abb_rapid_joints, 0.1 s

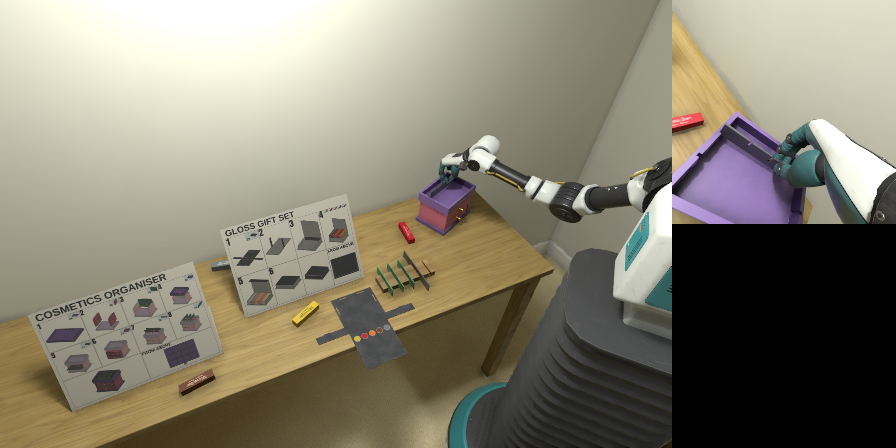R joints 27 30 70 19 -60 9, 566 -499 941, 4 -4 -100, 95 -31 5, 0, tips 15 40 125, 24 53 125, 8 53 126, -10 43 56, -22 42 51. Torso joints 451. Base. Camera 337 846 1981, 33 -64 -69, -89 -45 -2
MoveAbsJ [27.3,29.6,70.1,18.9,-60.1,9.3], vmax, fine, tool0;
g_MoveTo 0.0;
Set_thumb [15.4,40.4,124.9];
Set_index [24.3,53.2,124.7];
Set_middle [7.7,53.2,125.6];
Set_ring [-10.1,42.8,56.1];
Set_little [-22.1,41.7,50.6];
Set_torso [450.6];
Set_base [0.0,0.0,0.0];

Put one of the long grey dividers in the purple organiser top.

MoveAbsJ [27.2,29.1,69.4,18.6,-59.3,9.2], vmax, fine, tool0;
g_MoveTo 0.1;
Set_thumb [17.6,58.3,117.9];
Set_index [22.1,45.3,121.4];
Set_middle [5.9,43.6,120.7];
Set_ring [-10.6,42.4,55.8];
Set_little [-21.7,41.8,50.9];
Set_base [0.1,0.1,0.0];
